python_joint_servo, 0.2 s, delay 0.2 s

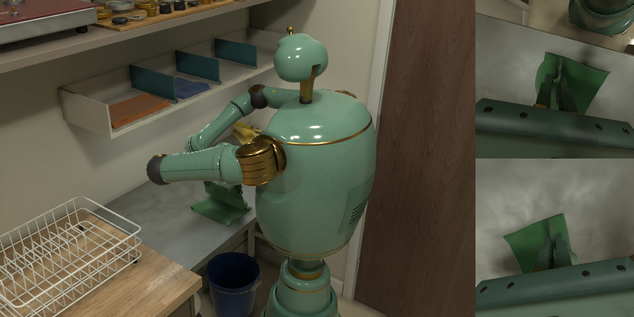R joints 93 -2 -118 74 115 -95 -74, 471 -31 954, 11 -33 -94, 0 -94 33, 7. L joints 79 19 -103 113 86 -72 119, 325 -34 955, 0 -33 -95, 0 95 -33, 12. Torso joints 419. Base. Camera -607 1142 1919, 55 -69 -48, -79 -62 -1
right.servo_j([1.620, -0.037, -2.068, 1.297, 2.008, -1.663, -1.292])
right.gripper.move(0.007)
left.servo_j([1.372, 0.331, -1.801, 1.978, 1.503, -1.249, 2.078])
left.gripper.move(0.012)
torso.move(0.419)
base.move(0.000, 0.000, 0.000)

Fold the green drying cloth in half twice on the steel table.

right.servo_j([1.606, -0.061, -2.074, 1.264, 2.015, -1.675, -1.296])
right.gripper.move(0.008)
left.servo_j([1.354, 0.353, -1.798, 1.982, 1.482, -1.227, 2.055])
left.gripper.move(0.007)
